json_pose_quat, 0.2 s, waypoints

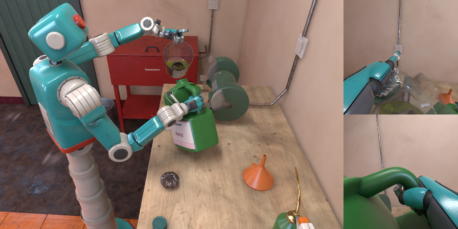R 428 -272 1156, 91 36 -21, 41 -76 50, 0, tips 24 43 67, 13 23 47, 4 22 47, -6 19 44, -14 19 43. L 495 -98 1296, -8 -86 -50, -97 18 -16, 0, tips 42 -63 52, 14 -25 42, 3 -25 40, -8 -25 38, -19 -29 37. Camera -166 -793 1657, 52 61 -60, 75 -66 -1
{"right": {"position": [0.428, -0.272, 1.156], "rotation": [0.049, 0.698, 0.340, 0.628], "gripper": 0.000, "thumb": [0.024, 0.043, 0.067], "index": [0.013, 0.023, 0.047], "middle": [0.004, 0.022, 0.047], "ring": [-0.006, 0.019, 0.044], "little": [-0.014, 0.019, 0.043]}, "left": {"position": [0.495, -0.098, 1.296], "rotation": [0.338, 0.521, -0.690, 0.372], "gripper": 0.000, "thumb": [0.042, -0.063, 0.052], "index": [0.014, -0.025, 0.042], "middle": [0.003, -0.025, 0.040], "ring": [-0.008, -0.025, 0.038], "little": [-0.019, -0.029, 0.037]}}

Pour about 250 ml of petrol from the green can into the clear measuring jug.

{"right": {"position": [0.428, -0.272, 1.157], "rotation": [0.046, 0.702, 0.340, 0.625], "thumb": [0.023, 0.047, 0.065], "index": [0.015, 0.030, 0.035], "middle": [0.004, 0.029, 0.036], "ring": [-0.006, 0.027, 0.034], "little": [-0.014, 0.028, 0.029]}, "left": {"position": [0.496, -0.096, 1.294], "rotation": [0.349, 0.521, -0.683, 0.373], "thumb": [0.042, -0.063, 0.053], "index": [0.015, -0.027, 0.039], "middle": [0.003, -0.027, 0.036], "ring": [-0.008, -0.027, 0.035], "little": [-0.019, -0.029, 0.036]}}
